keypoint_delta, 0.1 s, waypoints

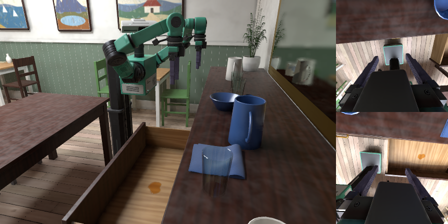R 28 223 943, 0 100 0, -23 0 -97, 80. L 178 231 1320, 0 100 0, -23 0 -97, 80. Camera 1401, 0 37 93, 100 0 0

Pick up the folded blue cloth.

R499512465540501475513493483 L500501500501499499501499499
